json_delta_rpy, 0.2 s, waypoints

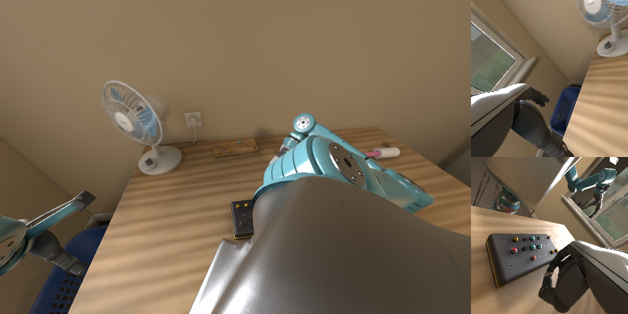R 129 -486 101, 3 4 -100, 52 85 5, 1, tips 17 34 106, 19 56 108, 6 44 63. L 471 -43 225, 0 0 -100, -100 0 0, 96, tips 15 12 123, 21 -106 124, 4 -106 125. Base. Head -68 42. Camera 122 -78 563, 28 -69 -67, -93 -38 0

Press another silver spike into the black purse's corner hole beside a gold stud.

{"right": {"position": {"x": -35.3, "y": 35.7, "z": -3.0}, "rotation": {"roll": 1.0, "pitch": 0.3, "yaw": 9.5}, "grip": 0.00, "thumb": {"thumb_x": 0.6, "thumb_y": 3.4, "thumb_z": -2.6}, "index": {"index_x": 0.7, "index_y": -5.4, "index_z": -2.7}, "middle": {"middle_x": 0.0, "middle_y": 0.0, "middle_z": -0.1}}, "left": {"position": {"x": -0.2, "y": 0.2, "z": 0.1}, "rotation": {"roll": 0.0, "pitch": 0.1, "yaw": 0.0}}, "base": {"forward": 0.1, "left": 0.3, "turn_left": 0.0}, "head": {"pan": 0.1, "tilt": 0.1}}
